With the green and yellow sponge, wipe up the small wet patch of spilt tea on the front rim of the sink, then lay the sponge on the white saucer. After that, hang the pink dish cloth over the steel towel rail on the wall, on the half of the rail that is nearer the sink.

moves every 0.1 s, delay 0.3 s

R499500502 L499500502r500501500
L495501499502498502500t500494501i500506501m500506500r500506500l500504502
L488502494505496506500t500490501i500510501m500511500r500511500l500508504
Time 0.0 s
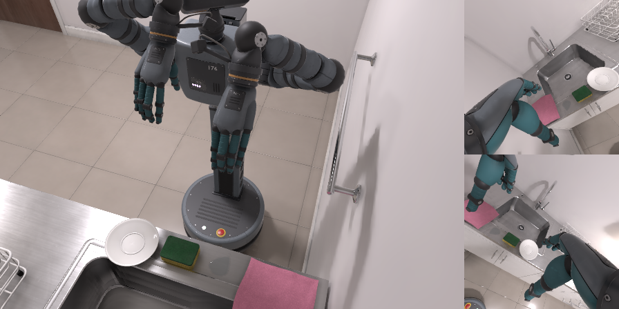C551 R459641405500600500469500405096t515488623i521606624m504606625r487607622l472604602e411615461 L495641372500600500530500595096t515512623i521394624m504394625r487393622l472396602e553630418

L478505487510493511500t500487503i500507502m500505500r500506500l500505503
L470508481515490516500t500498500i500501500m500501500r500501500l500497499
L464511476520486521500t500499500i500501500m500501500r500502500l500499500
L460512472523483525500t500485500i500508500m500506500l501503501
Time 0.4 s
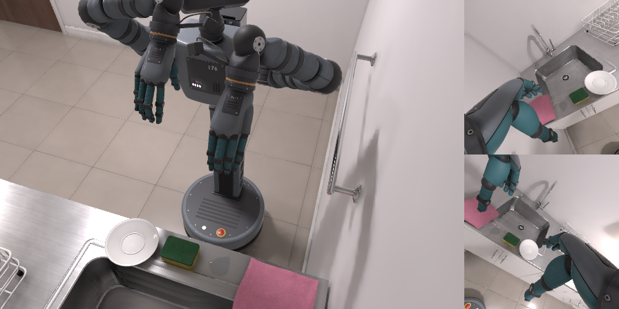C551 R459641405500600500469500405096t515488623i521606624m504606625r487607622l472604602e411615461 L491642370493600506526496596087t515504624i521403626m504402625r487402622l472401605e551631417

L461513472524482527500t500500499i500500499m500502500l500502501
L464514473524481527500t500496500i500502500m500502500l500502501
L468515474525481527500t500508499i500497499m500499500
L471516475525481528500i500499500
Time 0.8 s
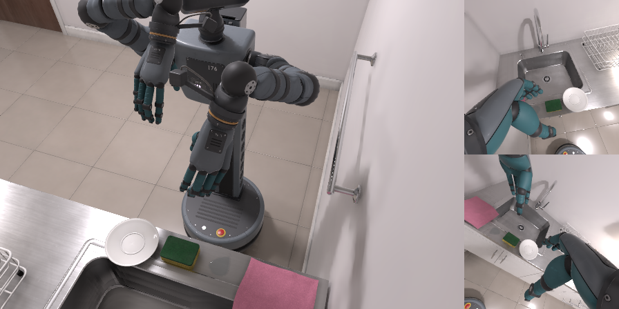C551 R459641405500600500469500405096t515488623i521606624m504606625r487607622l472604602e411615461 L474647359458585531510471595073t515494625i521407626m504405625r488404622l472402606e538634410

L474516477525481527500
L477516480525481527500
L479517482524482527500
L482517484525481527500
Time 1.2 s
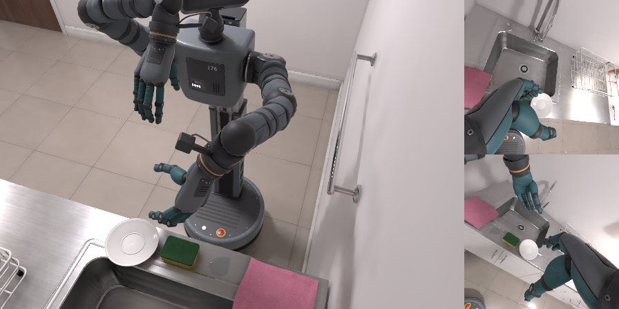C551 R459641405500600500469500405096t515488623i521606624m504606625r487607622l472604602e411615461 L458652347419545539504439579081t515500624i521405625m504404625r488404622l472403606e526642405

L484517487525481528500
L486517489525481528500
L488517491525482527500
L489516493525482527500
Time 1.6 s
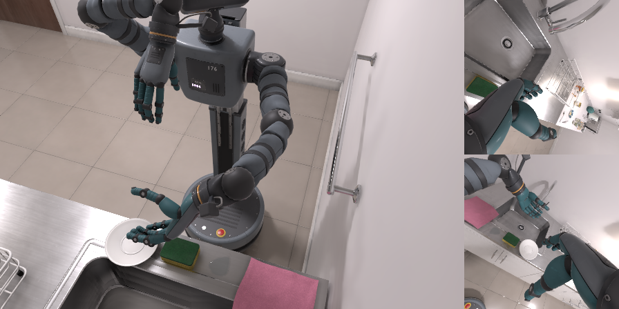C551 R459641405500600500469500405096t515488623i521606624m504606625r487607622l472604602e411615461 L448658337402488517519415549082t515501624i521405626m504404625r488404622l472403606e528661401

L491516495525481527500
L493516496526481527500
L495516498526482527500
L496516500525482527500
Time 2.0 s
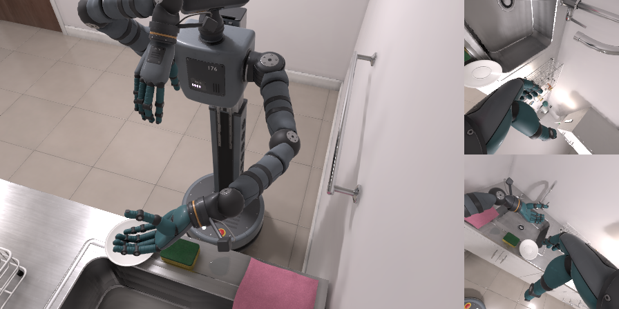C551 R459641405500600500469500405096t515488623i521606624m504606625r487607622l472604602e411615461 L443664331416450479545414524082t515501624i521405626m504404625r488404622l472403606e533677402

L497515501525481528500
L498514503525481528500e490508501
L500514505525482527500e486512502
L503515505526482527500e482516504
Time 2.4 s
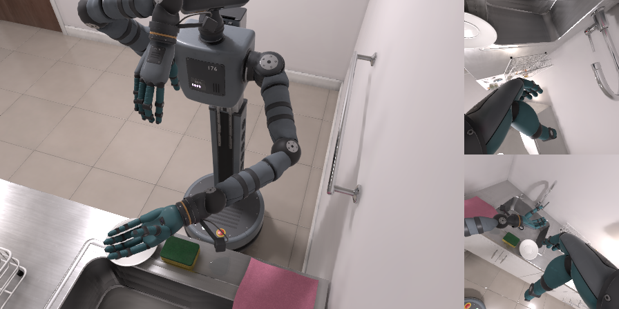C551 R459641405500600500469500405096t515488623i521606624m504606625r487607622l472604602e411615461 L443671328452439437573433510082t515501624i521405626m504404625r488404622l472403606e534685404

L504513506526482527500
L505513508525481527500
L506513510525481527500
L508513510525482527500
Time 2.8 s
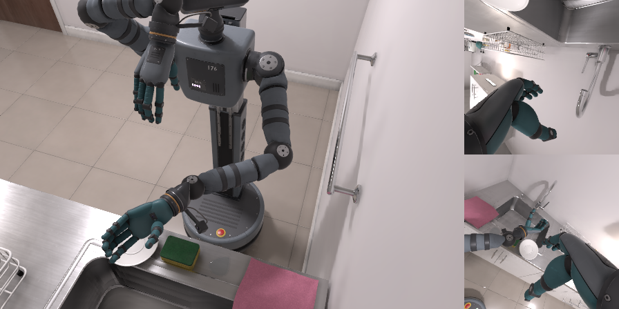C551 R459641405500600500469500405096t515488623i521606624m504606625r487607622l472604602e411614461 L445679328496459409592464512082t515501624i521405626m504404625r488404622l472403606e528691406

L509513511525482527500
L510513512525481527500
L511513513526481527500
L512513514526482527500
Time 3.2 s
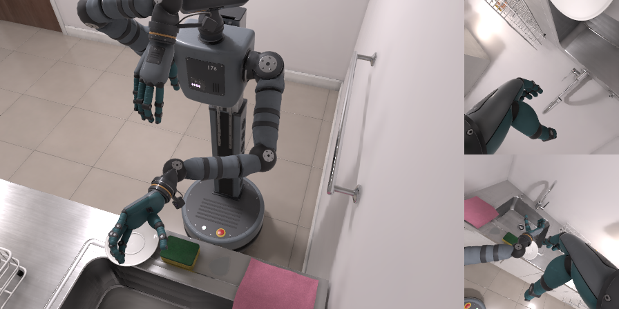C551 R459641405500600500469500405096t515488623i521606624m504606625r487607622l472604602e411615461 L449686332528497404596492528082t515501624i521405626m504404625r488404622l472403606e520696408

L513513515525482527500
L514513516525481527500e490497501
L514513517525481527500e499492495
L515512517525481527500e508490492
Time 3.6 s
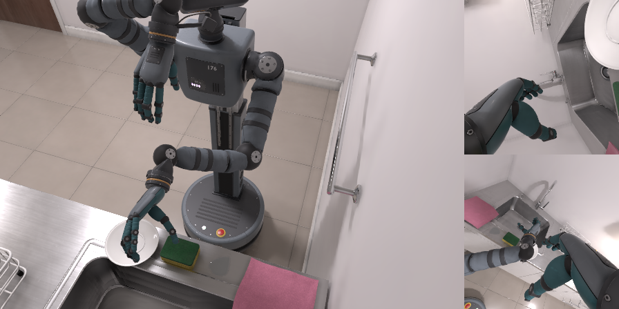C551 R459641405500600500469500405096t515488623i521606624m504606625r487607622l472604602e411615461 L454694338543547423583513555082t515501624i521405626m504404625r488404622l472403606e510699412

L515513517525482526500e515489490
L514512518525483526500e520490490
L512511517522485523500e521493493
L509508514517487519500e519496496
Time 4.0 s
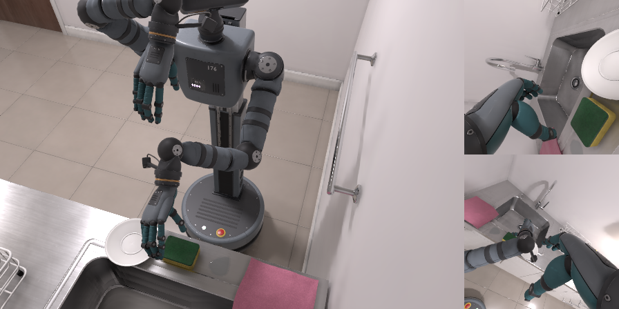C551 R459641405500600500469500405096t515488623i521606624m504606625r487607622l472604602e411615461 L460702347529590466553515583082t515501624i521405626m504404625r488404622l472403606e511696409

L506506511513490514500e513499498
L504504508509494509500
L502502505505497505500
hold
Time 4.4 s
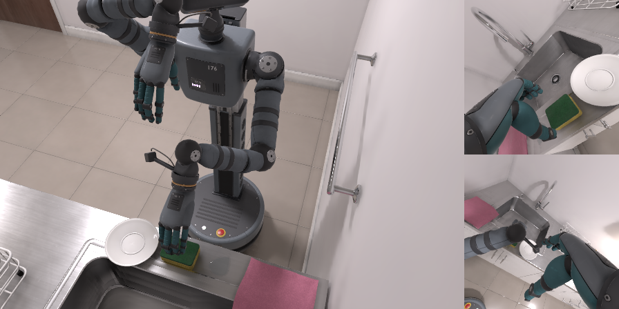C551 R459641405500600500469500405096t515488623i521606624m504606625r487607622l472604602e411615461 L464707355504600496533503594082t515501624i521405626m504404625r488404622l472403606e520695407

hold
hold
hold
hold
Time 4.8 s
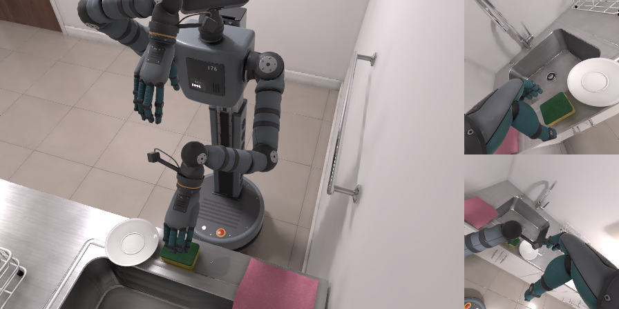C551 R459641405500600500469500405096t515488623i521606624m504606625r487607622l472604602e411615461 L464708356499600500531500595082t515501624i521405626m504404625r488404622l472403606e520695408

L500499502
hold
hold
L500501501t500499500l500499500
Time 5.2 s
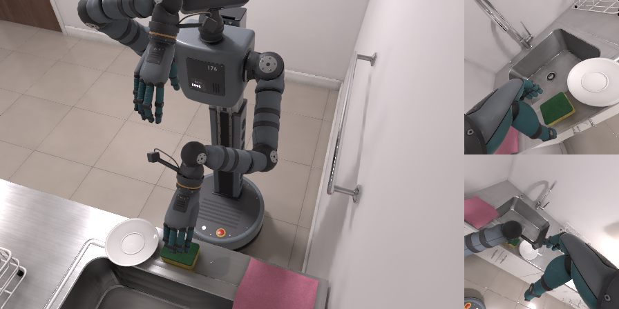C551 R459641405500600500469500405096t515488623i521606624m504606625r487607622l472604602e411615461 L464707356500600500531500595082t515501624i521405626m504404625r488404622l472403606e520695408

L498507497t500498500m500501500r500502500l500502501
L496515493t500492501i500504501m500502500
L495524491t500498500i500501500m500501500
L495529492t500493500i500503500m500502500
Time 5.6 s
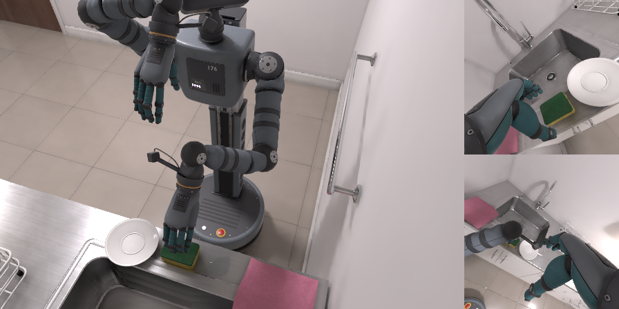C551 R459641405500600500469500405096t515488623i521606624m504606625r487607622l472604602e411615461 L464709355500600500531500595081t515500624i521405626m504404625r488405622l472404607e520696408

L497529495t500503499i500500499m500501500
L499526499
L500521501
L501516501
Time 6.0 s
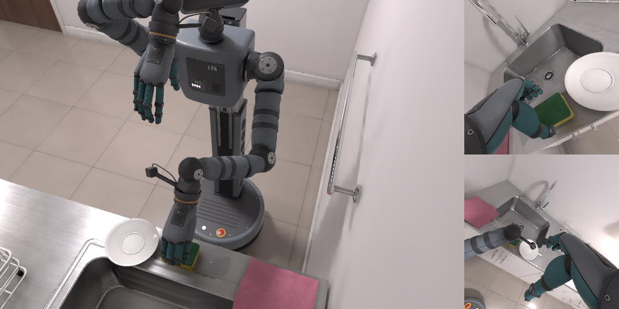C551 R459641405500600500469500405096t515488623i521606624m504606625r487607622l472604602e411615461 L462720351500600500531500595073t515495625i521408626m504406625r488406622l472405607e519700410

L501509501
hold
hold
hold
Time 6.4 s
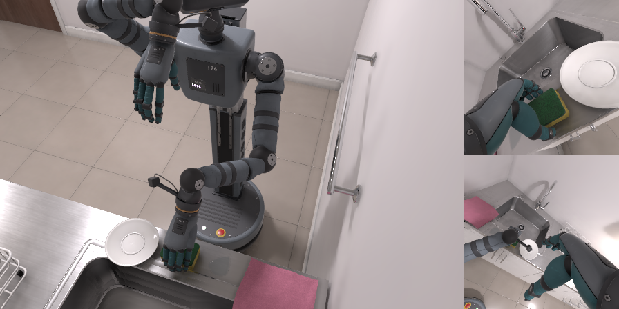C551 R459641405500600500469500405096t515488623i521606624m504606625r487607622l472604602e411615461 L462728351500600500531500595077t515499624i521407625m504406625r488406622l472405607e520703412

Lt500492500i500507500m500506500r500506500l500505502
Lt500487500i500512500m500511500r500511500l500510502
Lt500488500i500513500m500512500r500512500l501512502
Lt500495500i500506500m500505500r500505500l500505500
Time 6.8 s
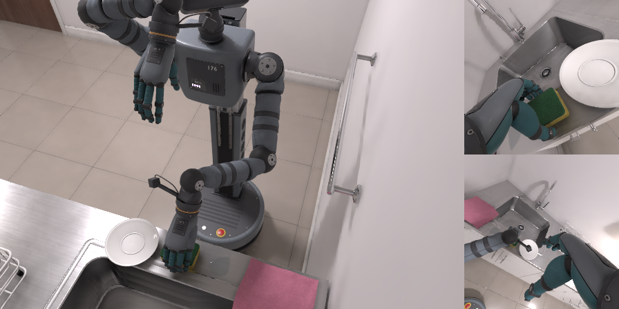C551 R459641405500600500469500405096t515488623i521606624m504606625r487607622l472604602e411615461 L462728351500600500531500595077t515499624i521407625m504407625r488406622l472406607e520703412

Lt500496500i500504500m500505500r500505500l500503500
Li500503500
Lt500494500m500502500r500505500l500504500
Lt501479498i500511499m500505499r500505500l500504500
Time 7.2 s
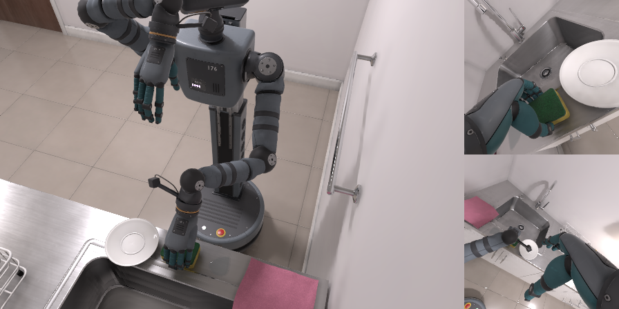C551 R459641405500600500469500405096t515488623i521606624m504606625r487607622l472604602e411615461 L462728351500600500531500595057t515490624i521418625m504418626r488418622l472417609e520703412

Lt502466493i500518497m500509498r500505500l500504500
Lm500509498r500506500l500504500
Lt501481496i500512498m500508499r500508500l500506500
Lt499492498i500509499r500509500l500507500
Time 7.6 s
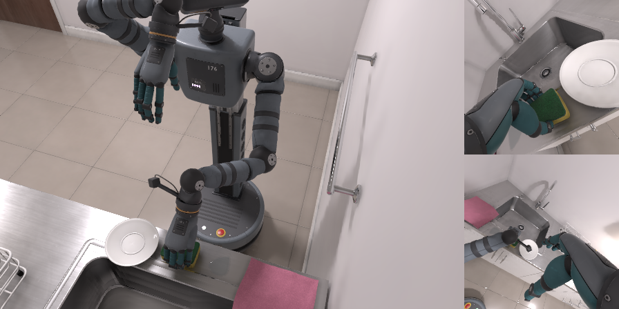C551 R459641405500600500469500405096t515488623i521606624m504606625r487607622l472604602e411615461 L462728351500600500531500595046t516483624i521423625m504421625r487421622l472421609e520703412

Lt499497500i500506500m500505500r500508500l500506500
Lt499498500r500507499l500504500
L500500502t499498500i500504500m500502500
Lt499497500l500502500
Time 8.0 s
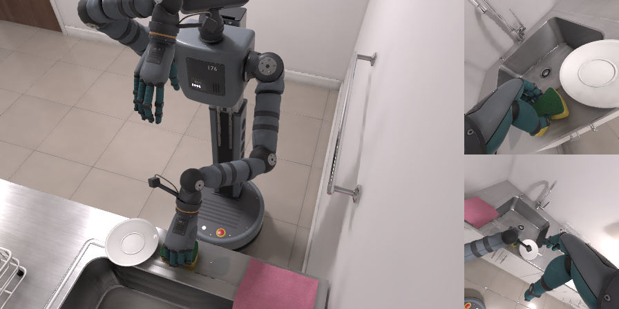C551 R459641405500600500469500405096t515488623i521606624m504606625r487607622l472604602e411615461 L462728351500600500531500595032t517475623i521428625m504427625r487428622l472429610e520703412

Lt499496499i500503499
Lt499496499
Lm500501500
Lt499495499i500503500
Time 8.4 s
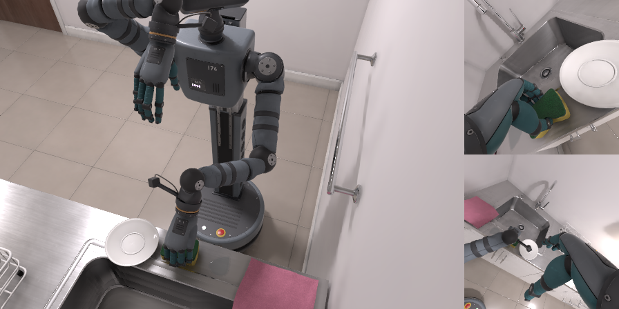C551 R459641405500600500469500405096t515488623i521606624m504606625r487607622l472604602e411615461 L462728351500600500531500595039t516481625i521428625m504428625r487431622l472432610e520703412

Li500502500
L505498500500502500500t499494500
L516494497500506500500
L525495495500508500500
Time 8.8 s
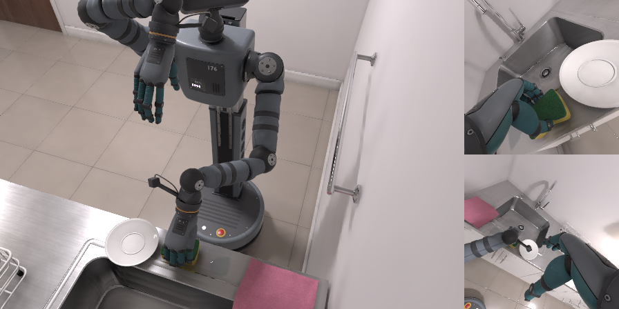C551 R459641405500600500469500405096t515488623i521606624m504606625r487607622l472604602e411615461 L462728351500600500531500595042t516484625i521427625m504428625r487431622l472432610e520703412

L528501495500506500500
L527507495500503500500
L524506494
L522504495
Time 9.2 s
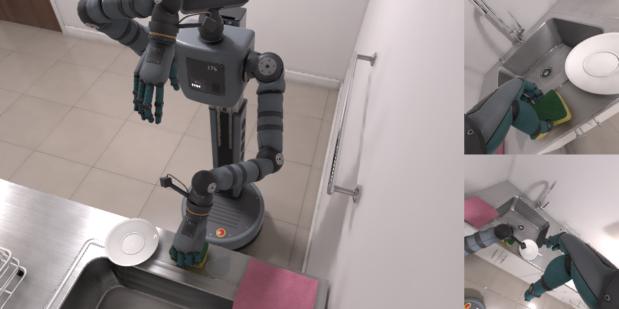C551 R459641405500600500469500405096t515488623i521606624m504606625r487607622l472604602e411615461 L471727349500600501539499592043t516486625i521427625m504428625r487431622l472432610e528703412

L522503495
L522502494
L522502494
L522502494
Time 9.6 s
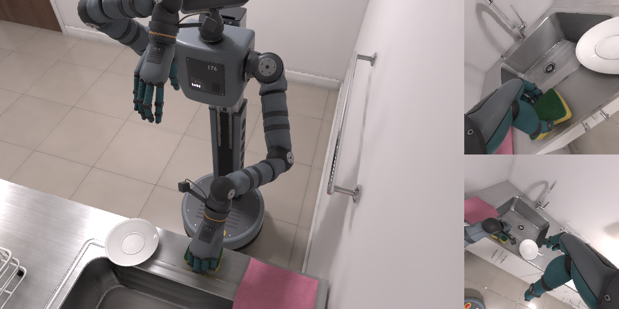C551 R459641405500600500469500405096t515488623i521606624m504606625r487607622l472604602e411615461 L479728347500600500540500592044t517486625i521427625m504428625r487431622l472432610e533704413

L522502495t498493499
L519502493
L511502491
L502501491
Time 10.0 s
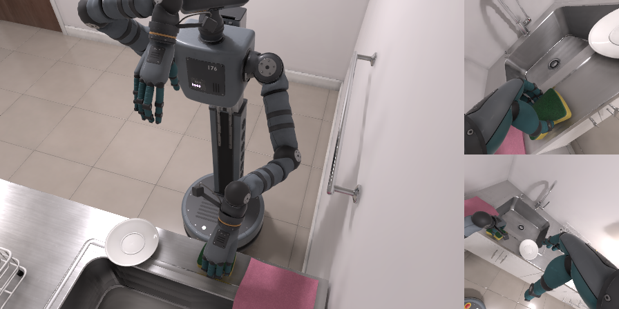C551 R459641405500600500469500405096t515488623i521606624m504606625r487607622l472604602e411615461 L488729344500600500540500592044t517486625i521427625m504428625r487431622l472432610e539703413

L491501496
L482501502
L478501506
L476501508
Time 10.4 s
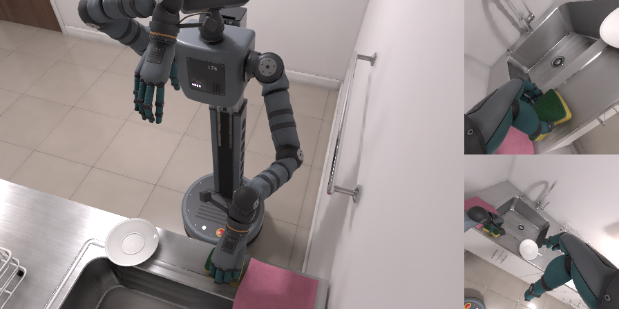C551 R459641405500600500469500405096t515488623i521606624m504606625r487607622l472604602e411615461 L491729340500600501540499592044t516487625i521427625m504428625r487431622l472432610e539701412

R499499502 L476500509
L474494510
L472482511e484491493
L468473511
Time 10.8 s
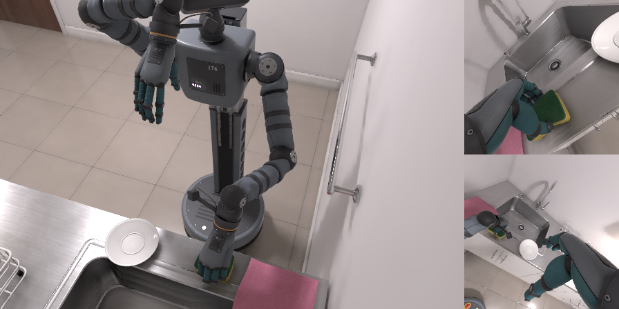C551 R459641405500600500469500405096t515488623i521606624m504606625r487607622l472604602e411615461 L483729341500600500540500592044t515487625i521427625m504428625r487431622l472432610e535702412

L464472512
L459479514
R499500502 L453489515
L449497516
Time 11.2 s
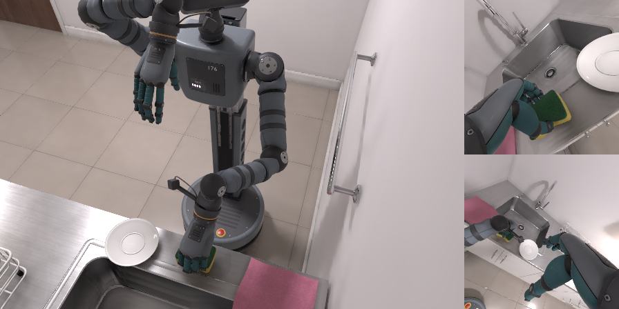C551 R459641405500600500469500405096t515488623i521606624m504606625r487607622l472604602e411615461 L468719346500600500540500592044t515487625i521427625m504428625r487431622l472432610e525698409

L448500516
L448500515
L450500515e465480504
L459500514e474477502
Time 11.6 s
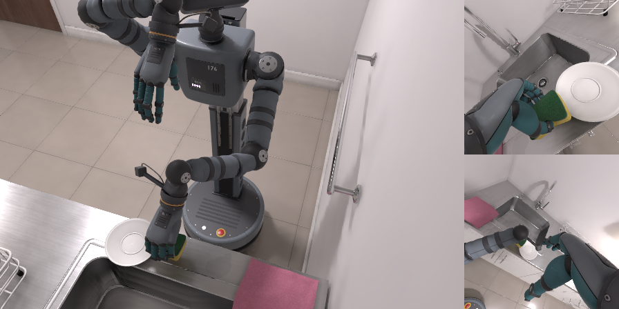C551 R459641405500600500469500405096t515488623i521606624m504606625r487607622l472604602e411615461 L450717352500600501540499592044t515487625i521427625m504428625r487431622l472432610e513695408

L473500509e483480501
L486500505e490488501
hold
hold
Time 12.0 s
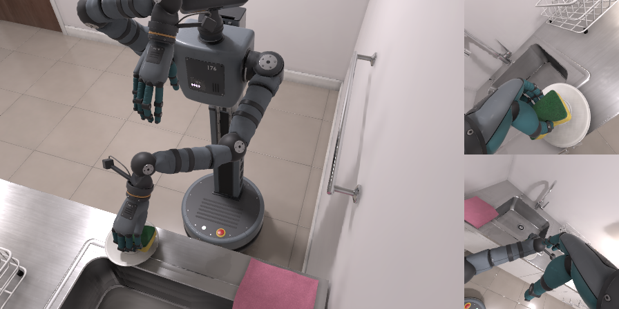C551 R458641405500600500469500405096t515488623i521606624m504606625r487607622l472604602e411615461 L430717357501600501540499592044t515487625i521427625m504428625r487431622l472432610e498687410

L501499501
hold
hold
L501506502e501499499
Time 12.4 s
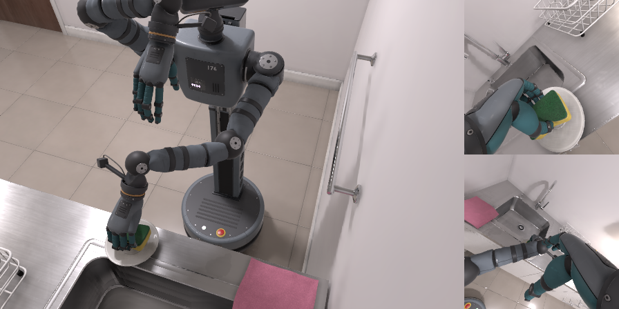C551 R459641405500600500469500405096t515488623i521606624m504606625r487607622l472604602e411615461 L427717357500600501540500592044t515487625i521427625m504428625r487431622l472432610e496684410

L501514502e503501499
L502516501e503501499
L502514501e502500499
L501507501e501497499
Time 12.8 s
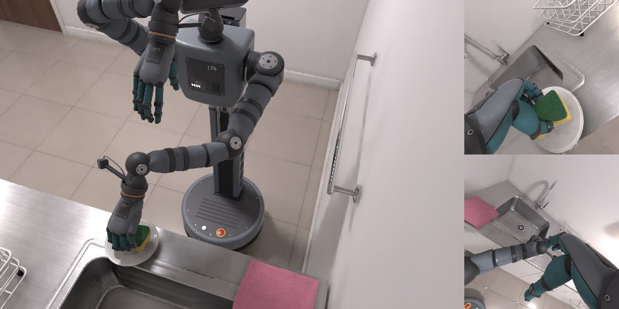C551 R458641405500600500469500405096t515488623i521606624m504606625r487607622l472604602e411615461 L427719358500600500540500592044t515487625i521427625m504428625r487431622l472432610e496684410

Le499498500
hold
L501500502
hold
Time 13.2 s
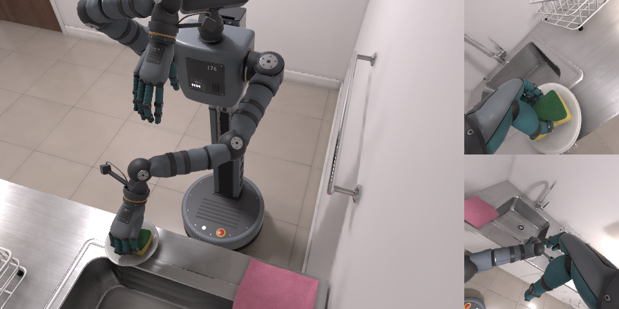C551 R458641405500600500469500405096t515488623i521606624m504606625r487607622l472604602e411615461 L427724358500600500540500592044t515487625i521427625m504428625r487431622l472432610e498684409

hold
hold
L502500502
hold
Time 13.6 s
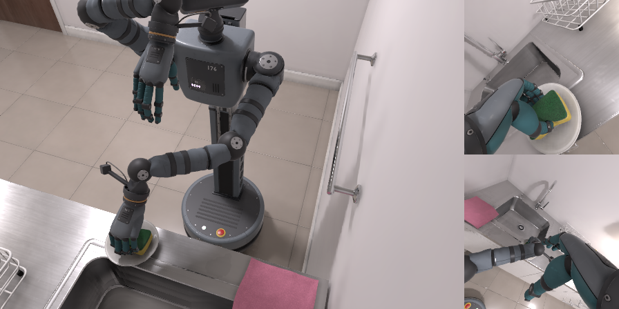C551 R458641405500600500469500405096t515488623i521606624m504606625r487607622l472604602e411615461 L427724358500600500540500592044t515487625i521427625m504428625r487431622l472432610e498685409

hold
hold
Lt500493500i500501500m500499500r500501500l500498500
Lt499500500i500494500m500492500r500492501l500489501
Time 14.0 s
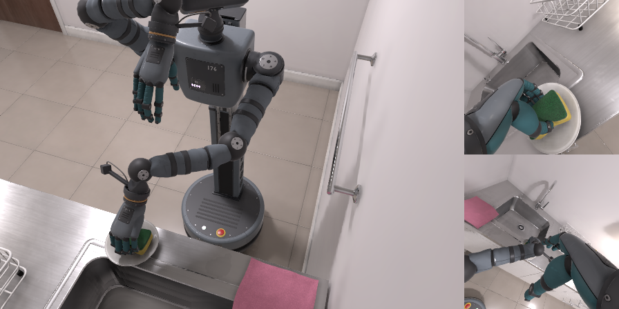C551 R458641405500600500469500405096t515488623i521606624m504606625r487607622l472604602e411615461 L427724358500600500540500592044t515487625i521427625m504428625r487431622l472432610e498685409

Lt499507500i500486500m500485500r500483500l499481500
Lt499509500i500485500m500485500r501486500l500482499
Lt500508499i500488499r501485498l501489498
Li500495500r500492499l501495499
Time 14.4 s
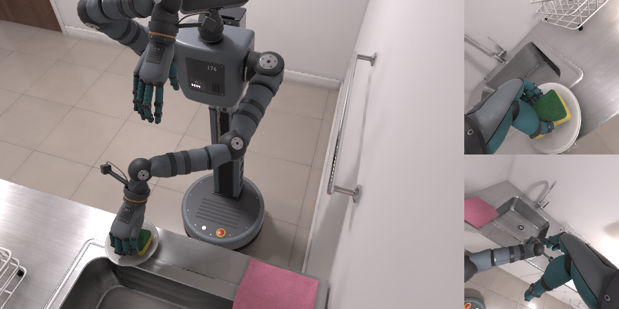C551 R458641405500600500469500405096t515488623i521606624m504606625r487607622l472604602e411615461 L427725358500600501540500592056t515490625i521420626m504419625r487422623l472421611e498685409

L501499501t500501500i500499500l501497499
Ll500497499
Li500501500
hold
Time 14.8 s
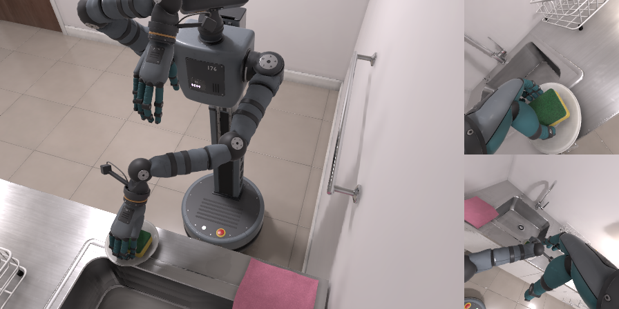C551 R458641405500600500469500405096t515488623i521606624m504606625r487607622l472604602e411615461 L427725358500600501540500592073t515497624i521409626m504410625r487409621l472409609e498685409

hold
hold
L501495501
L501489501e501490498
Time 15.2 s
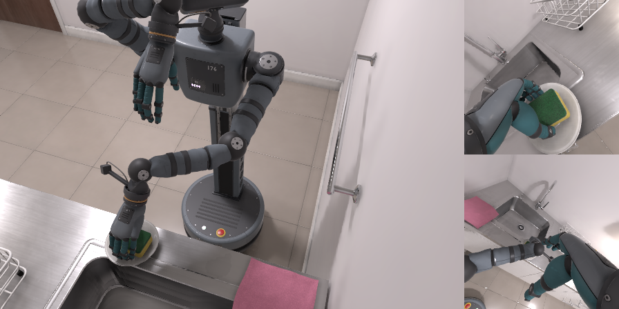C551 R458641405500600500469500405096t515488623i521606624m504606625r487607622l472604602e411615461 L427724358500600501540500592072t515497625i521410625m504410625r487409621l473408608e498685409

L501481502e502482495
L502475501e501479495
L502476502e499481496
L501482502e499487499
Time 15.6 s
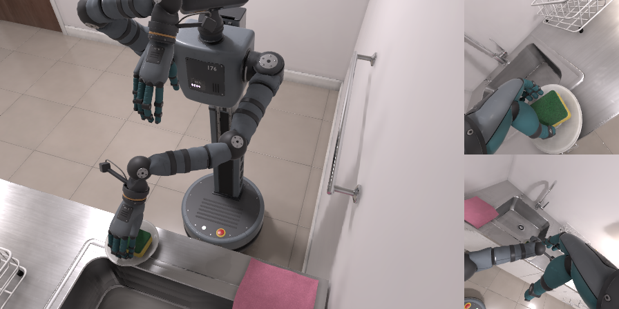C551 R458641405500600500469500405096t515488623i521606624m504606625r487607622l472604602e411615461 L427721358500600500540500592072t515497625i521410625m504410625r487409621l473408608e498683409

L501489501e498492500
R501500501 Le498495500
hold
hold
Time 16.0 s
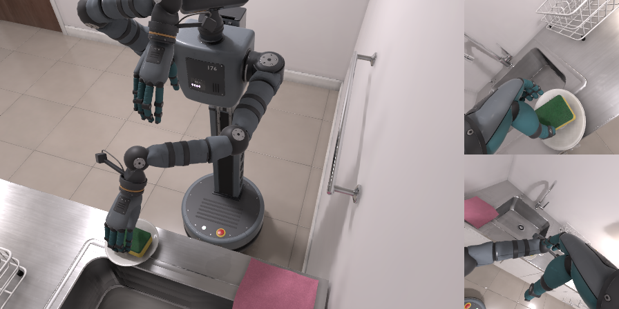C551 R459641405500600500469500405096t515488623i521606624m504606625r487607622l472604602e411615461 L427712358500600500540500592072t515497625i521410625m504410625r487409621l473408608e499675407

hold
hold
L502499501500501500500
L503498501
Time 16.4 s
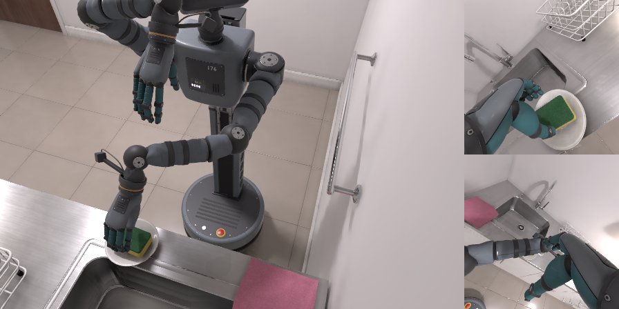C551 R459641405500600500469500405096t515488623i521606624m504606625r487607622l472604602e411615461 L427712358500600500540500592072t515497625i521410625m504410625r487409621l473408608e499674406

L505497500500502501500e501506500
L507496498500503502500e504510500
L510495496501503503500e506511500
L514494494501502503500e507512500
